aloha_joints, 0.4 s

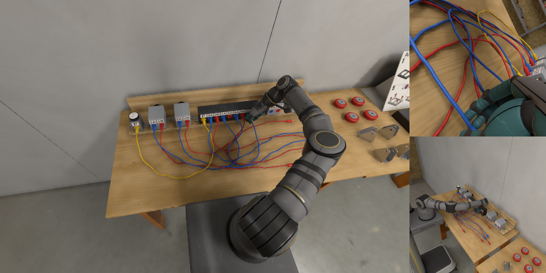R joints 61 85 78 60 -44 84 -113, 523 -158 904, 20 -1 -98, -22 97 -5, 10, tips 13 28 105, 20 50 106, 6 50 105. Torso joints 593. Base. Head -9 55. Camera 11 147 1554, 57 -9 -82, -15 -99 0
[1.070, 1.479, 1.364, 1.055, -0.765, 1.459, -1.975, 0.12, 0.013, 0.028, 0.105, 0.020, 0.050, 0.106, 0.006, 0.050, 0.105, 0.593, 0.000, 0.000, 0.000, -0.151, 0.958]

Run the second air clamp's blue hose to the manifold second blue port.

[1.028, 1.471, 1.359, 1.019, -0.797, 1.524, -2.140, 0.00, 0.013, 0.032, 0.104, 0.020, 0.040, 0.105, 0.006, 0.044, 0.106, 0.592, 0.000, 0.000, 0.000, -0.150, 0.958]
